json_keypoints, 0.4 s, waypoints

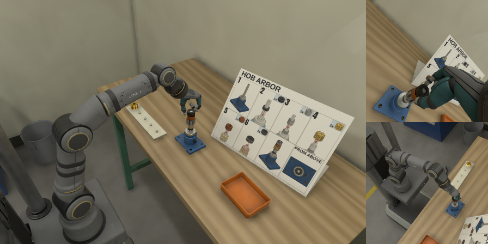R 535 18 166, 2 0 -100, 98 -18 2, 20, tips 13 17 105, 13 62 106, 5 37 62. Base. Camera 60 -607 781, 44 62 -65, 82 -57 1
{"arm": {"points": [533.1, 17.6, 286.3, 515.3, 21.5, 166.0, 554.9, 14.4, 166.6], "thumb": [12.9, 16.5, 104.9], "index": [12.5, 62.1, 105.5], "middle": [5.0, 36.7, 62.1]}, "base": [0.0, 0.0, 0.000]}

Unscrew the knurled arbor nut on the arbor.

{"arm": {"points": [533.3, 17.6, 286.3, 518.9, 20.8, 166.0, 552.0, 14.8, 166.6], "thumb": [12.9, 22.0, 104.9], "index": [12.5, 57.1, 105.5], "middle": [4.9, 36.9, 62.4]}}
